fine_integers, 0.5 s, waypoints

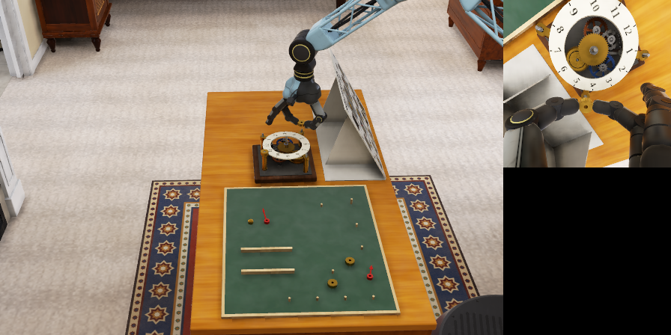R 801 -259 113, 1 -1 -100, 95 -32 1, 20, tips 0 -25 157, 30 101 174, 0 18 160, -30 108 170. Camera 600 1388 1205, 17 -78 -61, -98 -21 -1
80113,-25872,11331,25404,18252,2,1994,0,-2486,15725,3034,10051,17389,0,1839,15968,-3034,10763,17031

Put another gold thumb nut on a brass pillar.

80170,-25880,11059,25372,18223,20,532,0,-2227,15609,3034,10085,17313,0,1441,15791,-3034,10754,17038
